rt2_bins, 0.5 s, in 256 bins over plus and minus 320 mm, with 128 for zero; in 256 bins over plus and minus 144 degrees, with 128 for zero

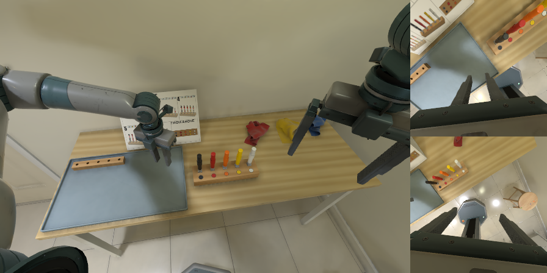R 394 -200 488, -1 0 -100, -34 -94 0, 128. L 488 249 234, 0 0 -100, -18 -98 0, 40. Base. Camera 133 15 812, 65 13 -75, 19 -98 0

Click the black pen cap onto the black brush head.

1 128 128 128 128 128 128 0 128 128 128 128 128 128 176 128 128 128
